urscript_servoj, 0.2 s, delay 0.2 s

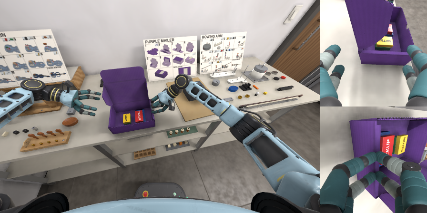R joints 58 21 -59 79 89 -76 -56, 498 34 80, -12 64 -76, -16 74 65, 0, tips 18 -2 129, 19 9 131, -19 9 132, -19 -3 129. L joints 57 74 -63 76 142 -78 4, 492 332 137, 13 -84 -52, -98 -20 8, 100, tips 19 58 131, 19 -58 131, -19 -58 131, -19 58 131. Torso joints 701. Base. Head 0 50. Camera 127 1 547, 64 0 -77, 0 -100 0
servoj([1.0043, 0.3659, -1.0241, 1.3820, 1.5606, -1.3269, -0.9841]) # right
rq_move(255) # right
set_thumb([0.018, -0.002, 0.129]) # right
set_index([0.019, 0.009, 0.131]) # right
set_middle([-0.019, 0.009, 0.132]) # right
set_ring([-0.019, -0.003, 0.129]) # right
servoj([0.9889, 1.2852, -1.0996, 1.3256, 2.4720, -1.3642, 0.0723]) # left
rq_move(27) # left
set_thumb([0.019, 0.058, 0.131]) # left
set_index([0.019, -0.058, 0.131]) # left
set_middle([-0.019, -0.058, 0.131]) # left
set_ring([-0.019, 0.058, 0.131]) # left
set_torso([0.701])
set_base([0.000, 0.000, 0.0000])
set_head([-0.0016, 0.8734])

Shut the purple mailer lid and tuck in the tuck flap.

servoj([1.0021, 0.3563, -1.0348, 1.3640, 1.5522, -1.3274, -0.9867]) # right
set_thumb([0.018, 0.001, 0.128]) # right
set_index([0.019, 0.000, 0.128]) # right
set_middle([-0.019, -0.004, 0.127]) # right
set_ring([-0.019, 0.000, 0.127]) # right
servoj([0.9948, 1.2727, -1.0991, 1.3140, 2.4652, -1.3664, 0.0766]) # left
set_middle([-0.019, -0.057, 0.131]) # left
set_base([0.000, 0.000, -0.0006])
